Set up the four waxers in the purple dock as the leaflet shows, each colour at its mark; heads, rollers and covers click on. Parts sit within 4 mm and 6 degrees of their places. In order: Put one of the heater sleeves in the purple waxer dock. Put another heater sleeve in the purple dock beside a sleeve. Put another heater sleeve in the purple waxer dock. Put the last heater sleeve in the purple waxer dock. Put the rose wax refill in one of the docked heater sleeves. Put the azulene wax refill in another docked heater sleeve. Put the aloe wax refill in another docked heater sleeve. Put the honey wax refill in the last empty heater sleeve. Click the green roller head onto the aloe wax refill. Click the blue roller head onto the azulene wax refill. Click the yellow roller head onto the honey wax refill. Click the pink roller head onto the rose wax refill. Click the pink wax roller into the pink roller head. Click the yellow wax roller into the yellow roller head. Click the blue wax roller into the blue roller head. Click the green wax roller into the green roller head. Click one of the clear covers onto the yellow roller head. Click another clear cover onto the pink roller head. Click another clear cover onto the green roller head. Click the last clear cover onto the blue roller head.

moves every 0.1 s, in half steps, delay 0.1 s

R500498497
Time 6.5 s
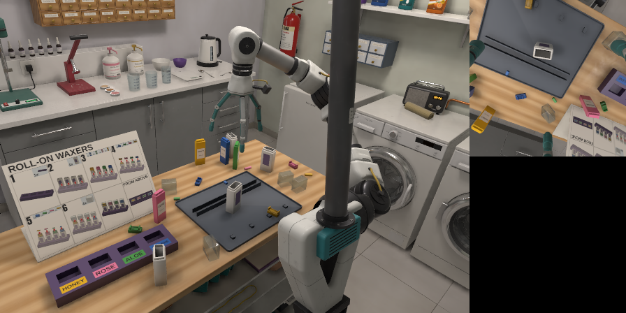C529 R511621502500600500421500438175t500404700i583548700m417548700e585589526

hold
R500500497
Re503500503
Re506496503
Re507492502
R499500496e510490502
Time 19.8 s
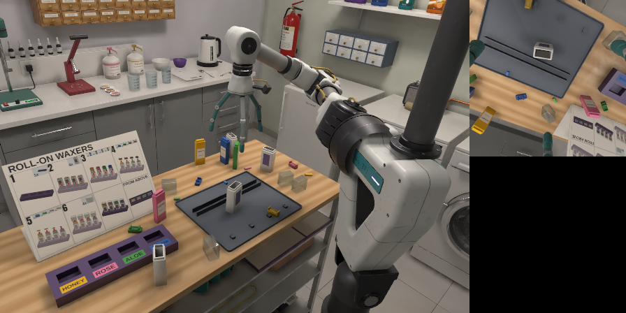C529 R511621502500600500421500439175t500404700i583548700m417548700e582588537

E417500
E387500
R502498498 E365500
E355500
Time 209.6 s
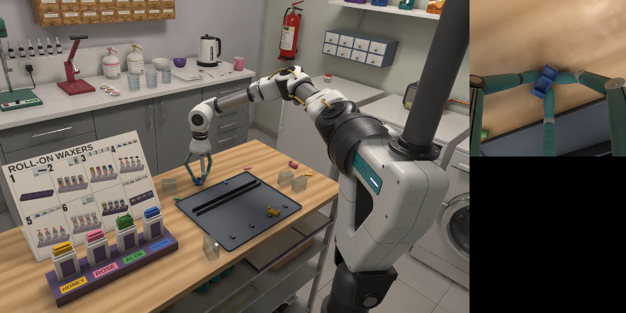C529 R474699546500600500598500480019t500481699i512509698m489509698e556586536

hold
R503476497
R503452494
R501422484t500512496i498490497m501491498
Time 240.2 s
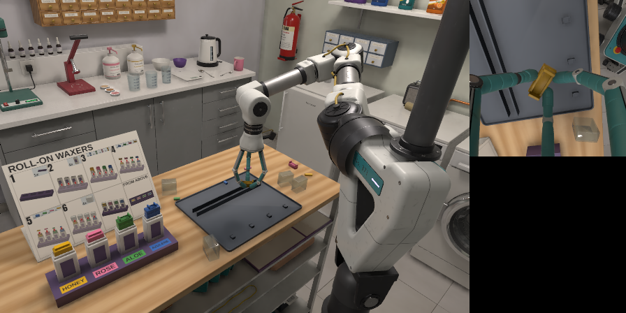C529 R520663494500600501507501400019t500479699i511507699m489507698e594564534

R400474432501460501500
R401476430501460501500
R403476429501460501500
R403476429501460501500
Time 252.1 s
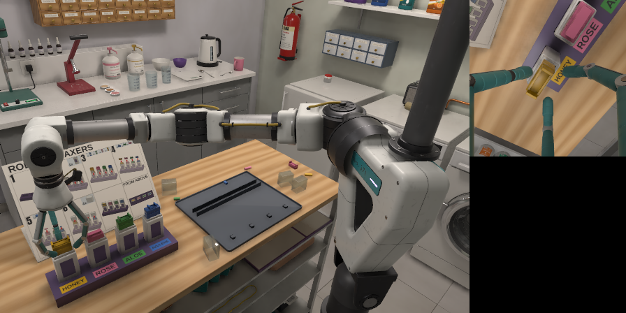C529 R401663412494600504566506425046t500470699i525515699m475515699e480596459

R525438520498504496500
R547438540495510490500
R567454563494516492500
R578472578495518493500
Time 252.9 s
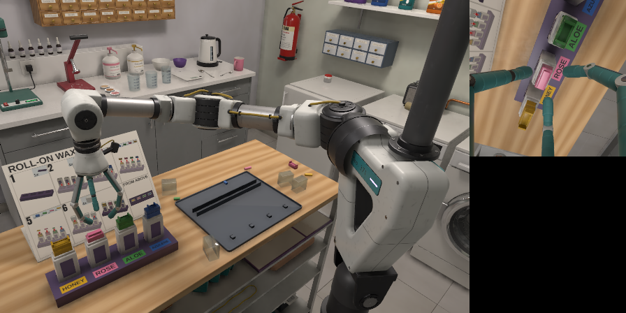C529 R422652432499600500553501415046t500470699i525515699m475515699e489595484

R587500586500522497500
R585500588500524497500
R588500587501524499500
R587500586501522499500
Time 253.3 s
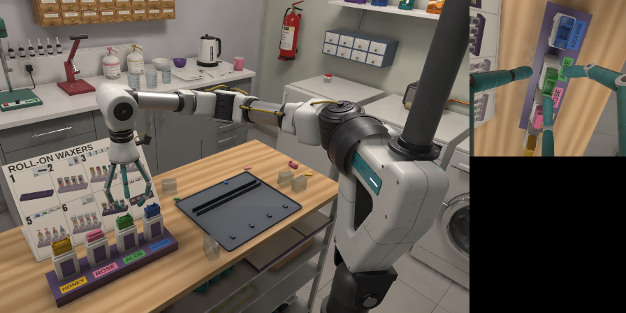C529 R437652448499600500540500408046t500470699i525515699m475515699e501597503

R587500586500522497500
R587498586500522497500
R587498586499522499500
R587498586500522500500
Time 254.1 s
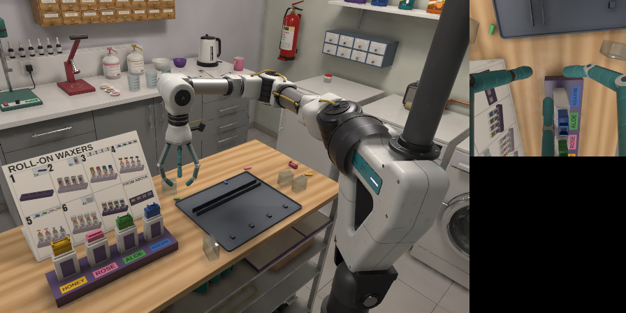C529 R468653481500600501512501401046t500470699i525515699m475515699e537589530

R588504587500522500500
R588508585500522500500
R589512583501524499500
R586514583499524499500e618438504
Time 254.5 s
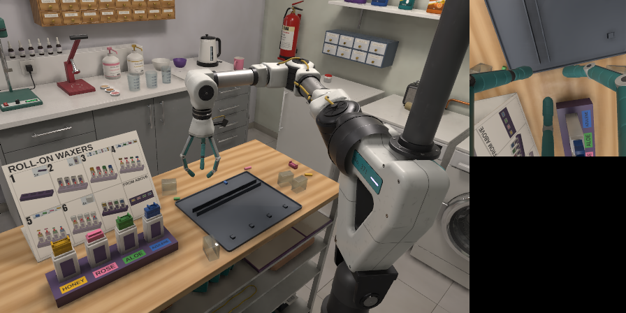C529 R484655497500600501498501400046t500470699i525515699m475515699e560578537

R588516585499524499500e614442496
R588516585500524500500e610446489
R588516585500524500500e601450483
R586516583500522500500e594456480
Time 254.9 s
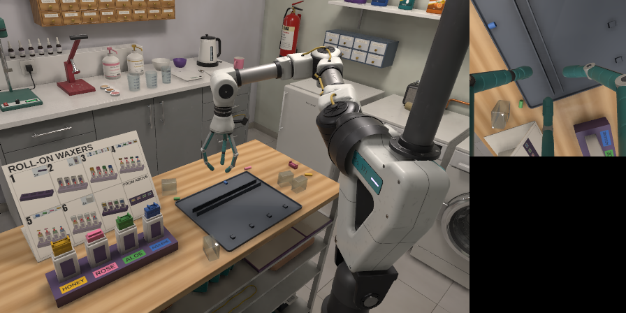C529 R500658512500600500483500401046t500470699i525515699m475515699e581567536

R585516585500524500500e588462477
R586516583501524499500e581470476
R585514585501524499500
R587516586500524500500
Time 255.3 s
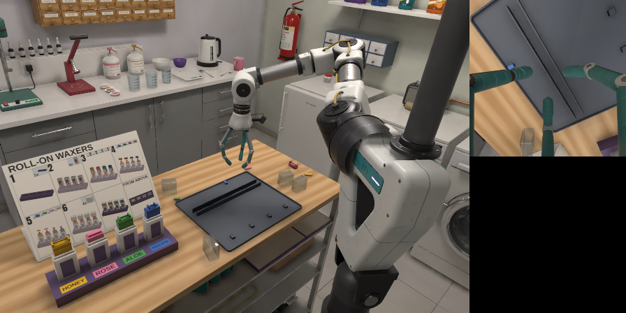C529 R515661528500600500469500405046t500470699i525515699m475515699e598560532

R587516586500522500500
R587516586501522501500e560496476
R585516585501524501500e551502479
R585516585501524499500e544508481
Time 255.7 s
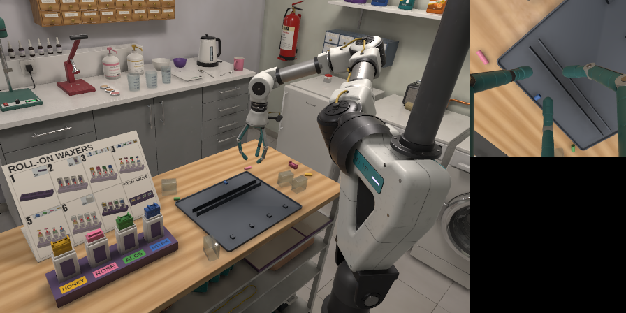C529 R531665544500600500455500410046t500470699i525515699m475515699e610556527

R584516586501524499500e536510484
R584514583501524499500e532514488
R585514585500524500500
R585516582500524500500
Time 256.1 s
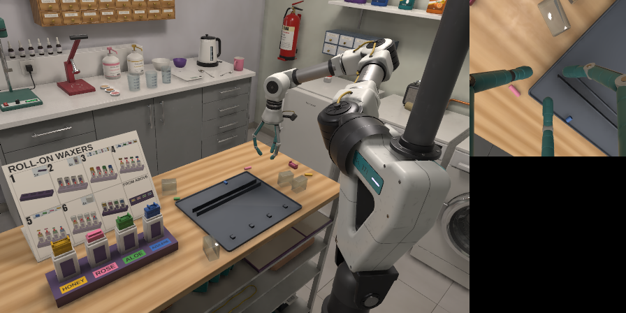C529 R546668560500600500442500418046t500470699i525515699m475515699e619557523

R585516585500522500500
R584516583501522499500e514530499
R582520582503522500500
R578530578503524500500
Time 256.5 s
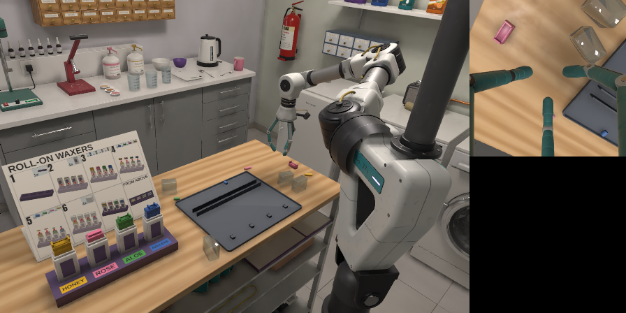C529 R562671575500600499431500428046t500470699i525515699m475515699e623560521

R567540569501520499500
R554548560501518499500
R538548542501512499500
R525544526503508500500
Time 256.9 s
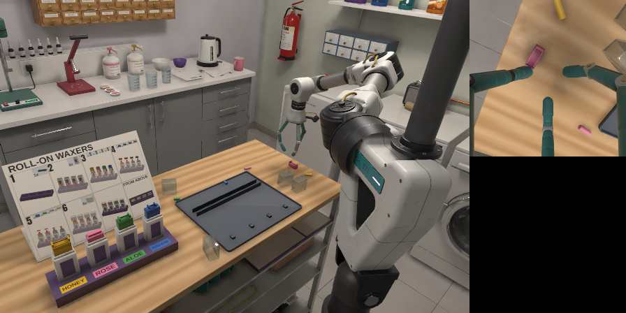C529 R574679588500600499423500437046t500470699i525515699m475515699e624566522

R516532512
R509522505e492532509
R504512501
R501506499
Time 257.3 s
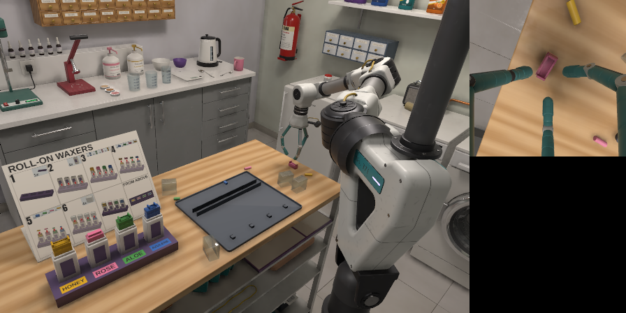C529 R578685591500600500421500439046t500470699i525515699m475515699e623571524

hold
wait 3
R497498497
R494498495
R493498496
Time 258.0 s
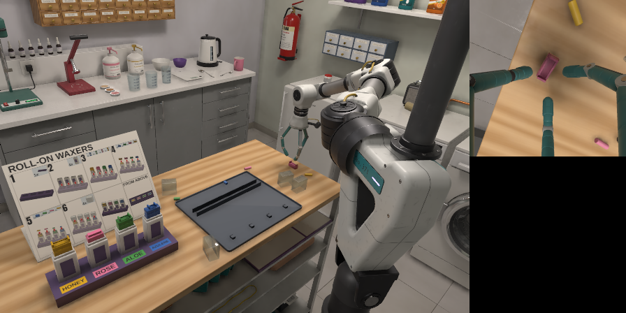C529 R578686591500600500421500439046t500470699i525515699m475515699e623572524

hold
hold
R498496496
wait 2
R498500496
R500504494500502500500
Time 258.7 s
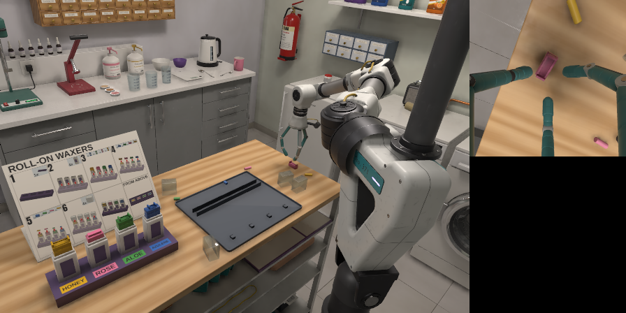C529 R577686591500600500421500439046t500470699i525515699m475515699e623572524

R501506493
R501506493
R503506494
R503506494
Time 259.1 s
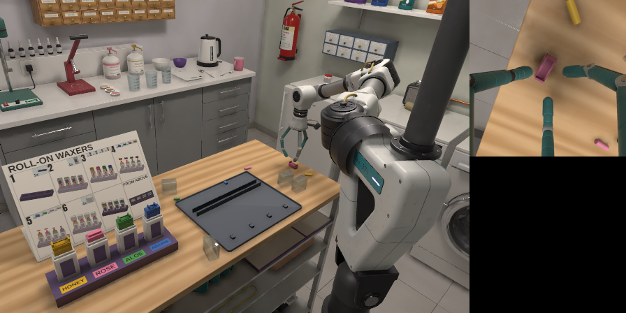C529 R577687591500600500421500439046t500470699i525515699m475515699e623572524

R503508494
R501508493
R500508494
R500506494
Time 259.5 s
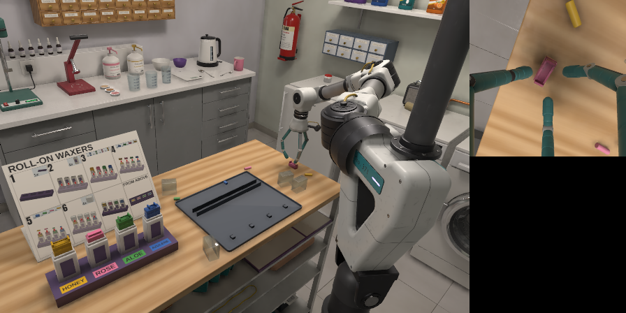C529 R578689590500600500421500439046t500470699i525515699m475515699e624573524

R498508496
R498510496
R498510496
R500510497
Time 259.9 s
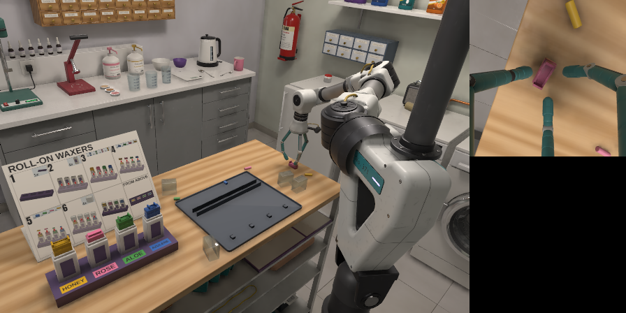C529 R578691590500600500421500439046t500470699i525515699m475515699e623574524

R500508497
R500508497
R498508496
R498508496
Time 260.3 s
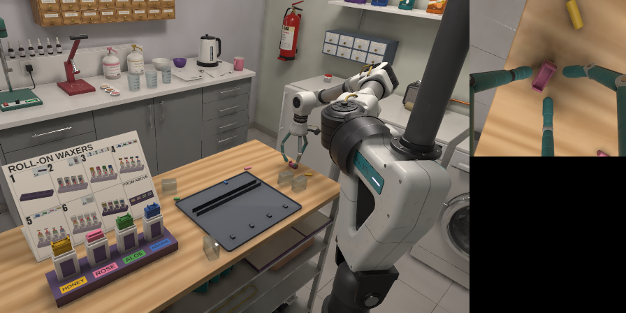C529 R578693590500600500421500439046t500470699i525515699m475515699e623575524

R500510497
R499510499
R499510499
R497508497
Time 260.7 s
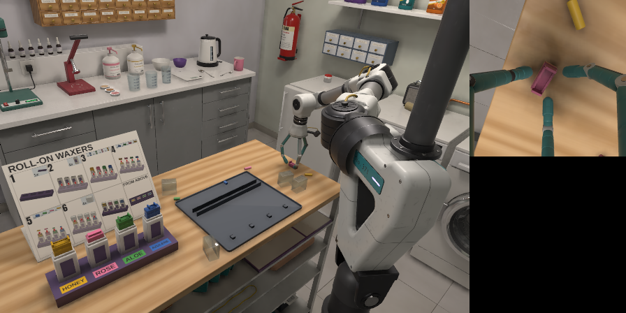C529 R578696590500600500421500439046t500470699i525515699m475515699e622576525

R498508496
R498506496
hold
R498502496
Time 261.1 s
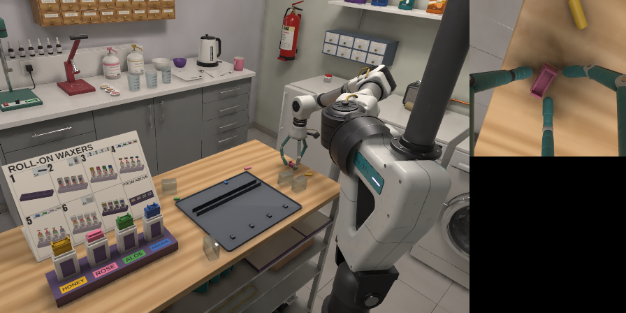C529 R578698590500600500421500439046t500470699i525515699m475515699e622578525

R498502496
hold
R497502497
hold
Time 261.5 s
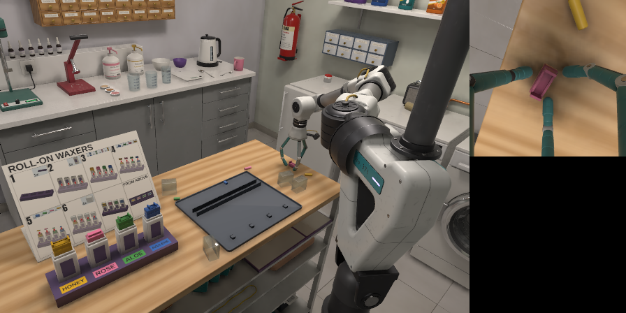C529 R578699590500600500421500439046t500470699i525515699m475515699e622578525

R499502499
R500496497
hold
Ri500501501
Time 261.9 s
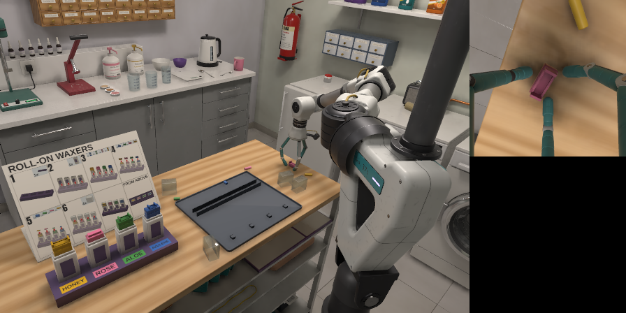C529 R578699590500600500421500439046t500470699i526514699m475515699e622578525

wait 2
R497498497
Rt500504501i495497500m503498501
R497496497
Rt500505500m504497500
Rt500506500i495497500m505497500
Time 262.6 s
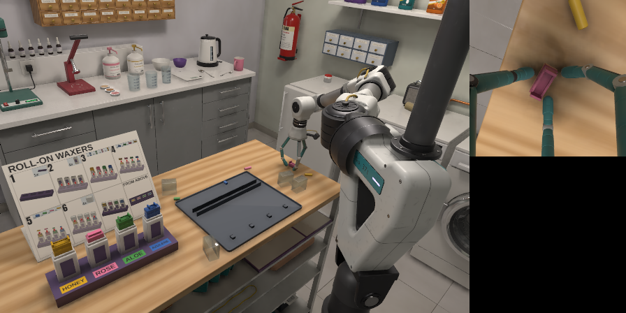C529 R578699590500600500421500439040t500474700i522513700m477514700e622578525

Rt500506500i495497500m505497500
Rt500506500i495497500m505497500
Rt500502500i495497500m505497500
Ri499499499m505497499
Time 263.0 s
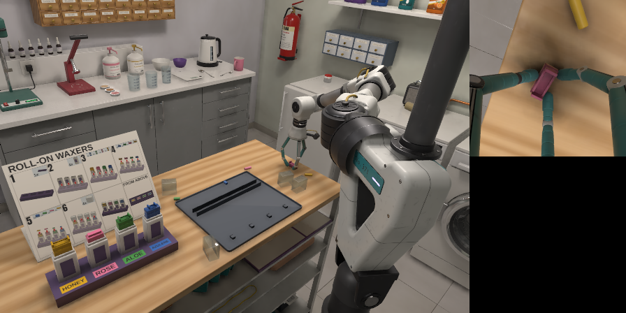C529 R578698590500600500421500439028t500480700i517510700m482511700e622578525

Rm505496499
Rt500501499m505496499
hold
Rm505497499
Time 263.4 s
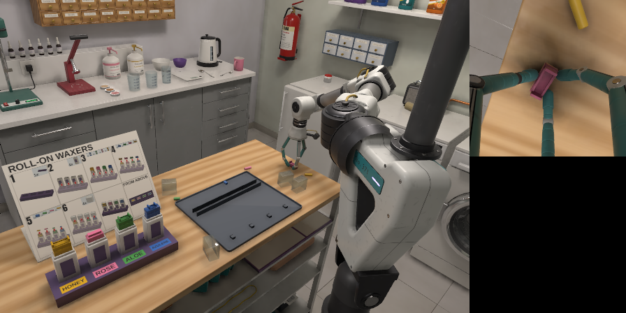C529 R578698590500600500421500439026t500479700i517510699m485509700e622578525

Ri501500501m505496500
Rt500501500
Rm505496499
Rm507495499
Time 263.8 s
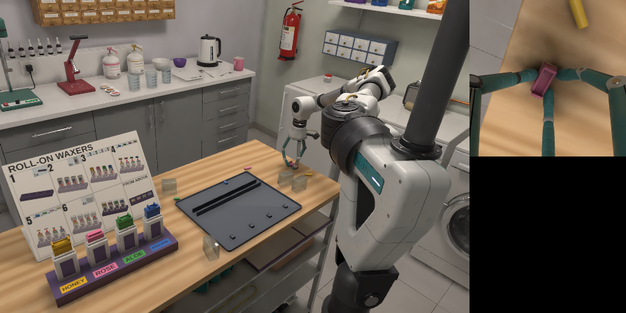C529 R578698590500600500421500439025t500478700i517510700m488509701e622578525

hold
Rm506495499
Rm507494498
hold
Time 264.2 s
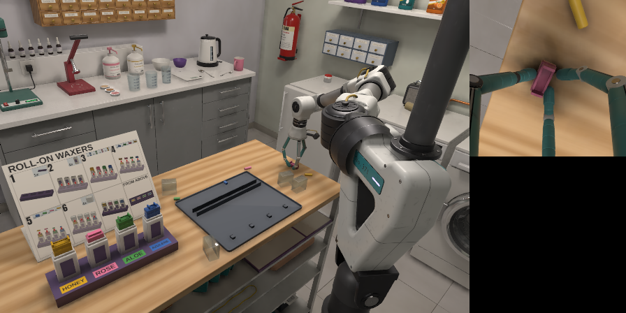C529 R578698590500600500421500439024t500477700i518510700m490508701e622578525

Rm507494498
Rt500506498i495498498m505495497
Rt500510497i490495497m510492495
Rt500514496i487493495m513489493
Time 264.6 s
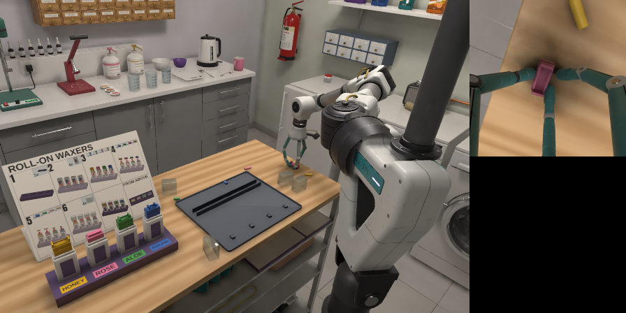C529 R578698590500600500421500439023t500476700i517509700m493507701e622578525

hold
Ri495497498m510488495
Rt500511497i496496499m507490497
hold
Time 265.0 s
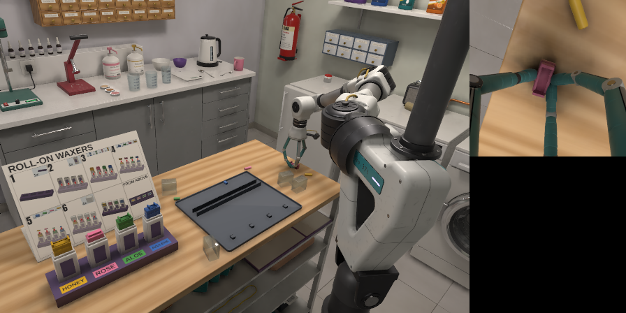C529 R578699590500600500421500439013t500478700i508506697m498507698e622578525

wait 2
Ri496495498m506489496
hold
R498486496
R498466496
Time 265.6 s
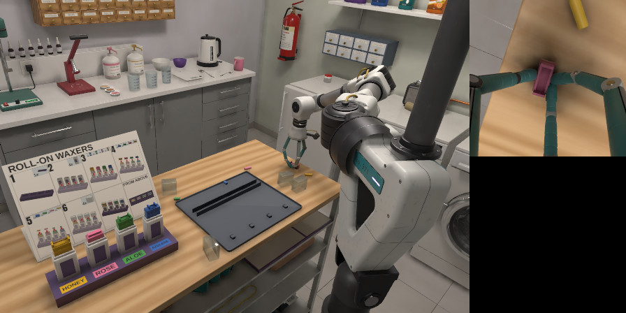C529 R578698590500600500421500439014t500478700i509505697m498507699e622578525

R492442490
R484418482499496499500
R469406469499490499500e502454491
R451406453499484499500i496495498m505489496
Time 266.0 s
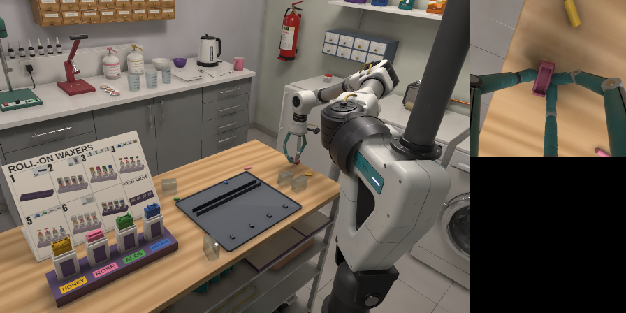C529 R577690589500600500421500439014t500478700i509505697m498507699e623572524

R439414439500480500500
R434418433499476501500
R431430427497474500500
R425448422497474500500e486476504
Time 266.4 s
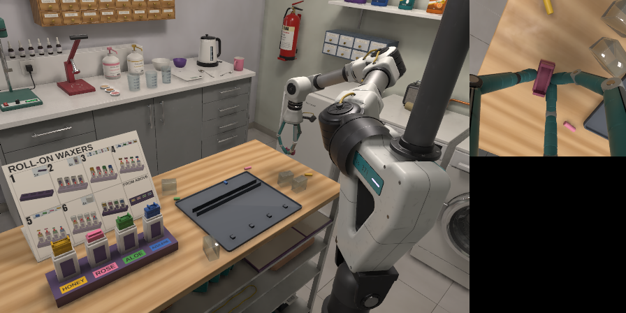C529 R567674580500600501429501430013t500478700i509505697m498507699e624561521

R421466415499472499500e481486509
R418476412500470500500i497494498m504488497e477492511
R419482411500470500500e471492514
R417482409500470500500e465496517
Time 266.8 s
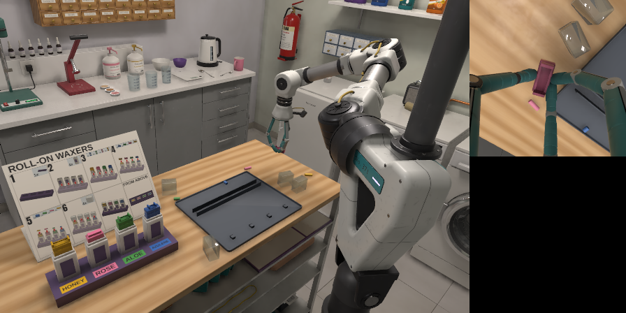C529 R554667565501600500442501418013t500478700i509505697m498507699e622556521

R416482408499470501500e460498520
R416484408500470500500e454502524
R417484407500470500500e449506527
R417484407500470500500e445510528
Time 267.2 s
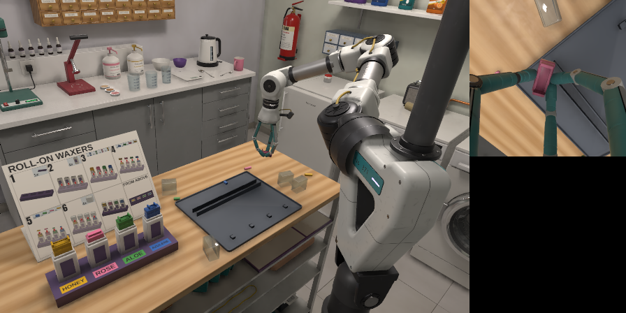C529 R538664550500600501459501409013t500478700i509505697m498506699e616554523

R417482407497470500500m503489497e441514530
R416484408497470500500e434518532
R416484408499470501500e428522532
R417484407500470500500e424528531
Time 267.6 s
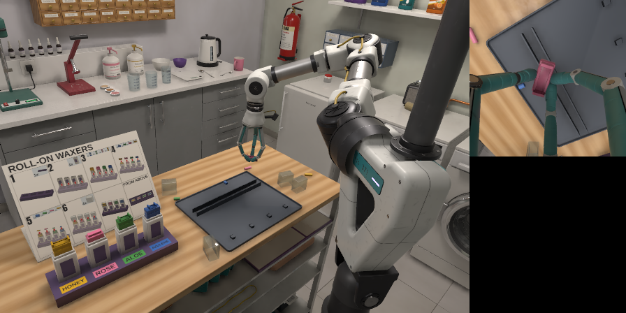C529 R523661533501600500476500403013t500478700i509505697m498506699e606555528

R419484408500470500500e419534530
R419484408500470500500e414540527
R417482409500470500500t500512496m502488497e408544525
R419482408500470500500e402550522
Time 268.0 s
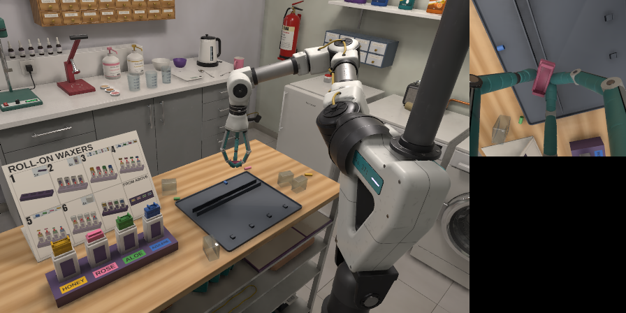C529 R508659517500600501495501400013t500478700i509505697m498506699e591560534

R420482406500470500500e398558518
R420482409501470501500
R420484409501470501500
R420486409501470501500
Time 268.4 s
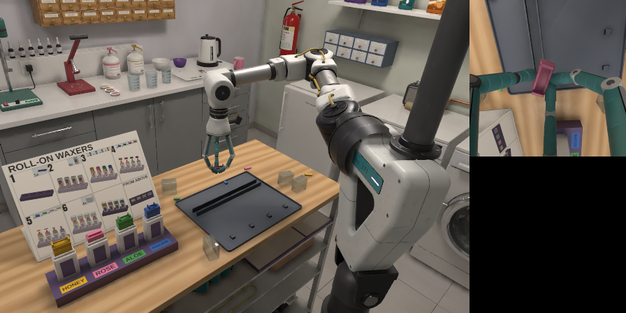C529 R493656501500600501514501401013t500477699i509504697m498506699e572571537

R420486406500470500500
R420484406500470500500
R419482408500472500500i498494498m501489497
R419484408500474503500
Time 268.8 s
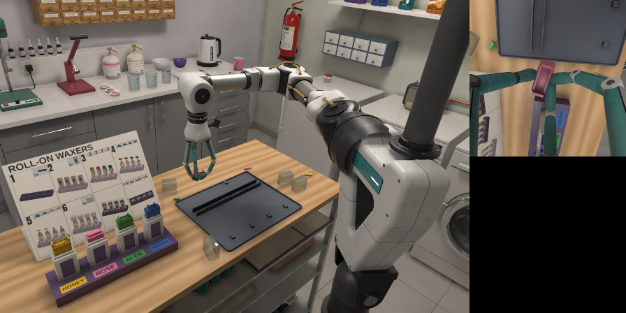C529 R478654485500600501533501406013t500477699i509504697m498506699e550584535

R417488409500480503500
R416490411501488501500
R415494412
R415496412
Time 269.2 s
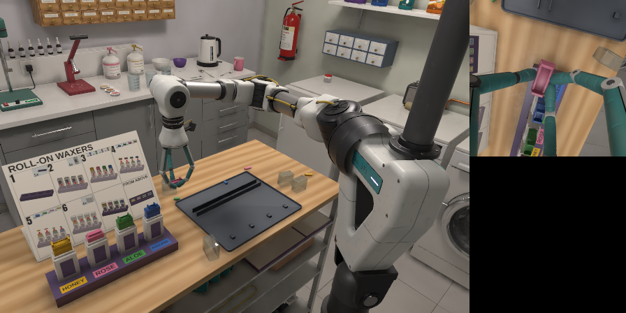C529 R462652469500600501545501411013t500477699i508504697m497506699e528595525

R413496414
R415494415
R415496415
R415496415500500503500
